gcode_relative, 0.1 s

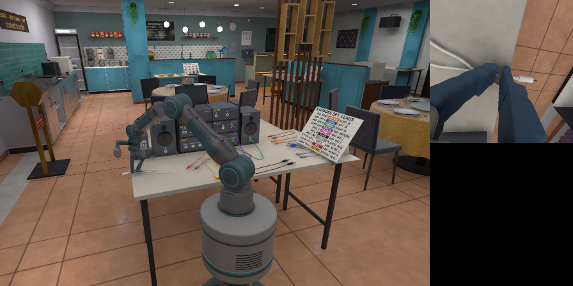R 508 484 815, 0 13 -99, -1 99 13, 9. Base. Camera -931 313 1511, 91 -20 -36, -22 -98 -1

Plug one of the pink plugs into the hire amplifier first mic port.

G91 G1 X0.0 Y0.0 Z0.0 A0.0 B0.0 C0.0 S9.4
